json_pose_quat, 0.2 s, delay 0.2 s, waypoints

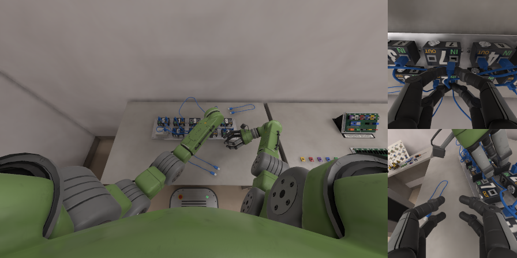R 425 -205 109, -8 86 -50, 95 -9 -31, 26, tips 18 -21 146, 18 21 146, -18 21 147, -18 -22 146. L 548 -101 96, 38 -1 -93, 2 100 -1, 10, tips 19 9 146, 18 -17 144, -18 -6 147, -18 4 147. Base. Head 0 60. Camera 100 -2 839, 49 0 -87, 0 -100 0
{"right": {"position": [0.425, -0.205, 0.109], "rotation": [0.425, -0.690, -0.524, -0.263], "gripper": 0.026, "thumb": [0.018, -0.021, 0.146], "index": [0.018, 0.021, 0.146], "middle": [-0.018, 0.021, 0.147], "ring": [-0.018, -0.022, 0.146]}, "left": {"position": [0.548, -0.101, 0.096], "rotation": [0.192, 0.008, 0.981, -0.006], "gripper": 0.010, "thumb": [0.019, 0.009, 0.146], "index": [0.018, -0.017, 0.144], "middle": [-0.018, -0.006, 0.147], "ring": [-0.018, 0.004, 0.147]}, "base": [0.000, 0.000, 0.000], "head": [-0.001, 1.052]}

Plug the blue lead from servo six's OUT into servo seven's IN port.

{"right": {"rotation": [0.426, -0.691, -0.523, -0.260], "thumb": [0.018, -0.022, 0.146], "index": [0.018, 0.021, 0.147]}, "left": {"position": [0.548, -0.095, 0.092], "rotation": [0.191, -0.008, 0.980, -0.049], "gripper": 0.000, "thumb": [0.018, -0.006, 0.139], "index": [0.018, 0.000, 0.138], "middle": [-0.018, 0.020, 0.133], "ring": [-0.018, -0.021, 0.132]}, "head": [-0.003, 1.053]}
